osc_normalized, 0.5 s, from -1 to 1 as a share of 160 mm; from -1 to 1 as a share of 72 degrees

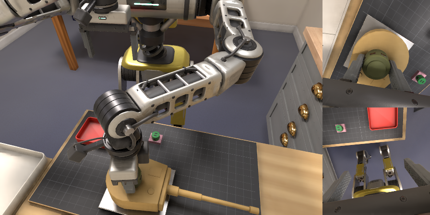R 270 -69 237, 0 0 -100, 0 -100 0, 110. L 542 22 93, 0 0 -100, -99 -16 0, 49. Base. Camera 765 119 555, -69 -8 -72, -11 99 0

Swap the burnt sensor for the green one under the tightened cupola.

[0.000, 0.000, 0.000, 0.000, 0.000, 0.000, -1.00, 0.002, 0.002, 0.000, 0.000, -0.001, 0.107, 0.23, 0.000, 0.000, 0.000]
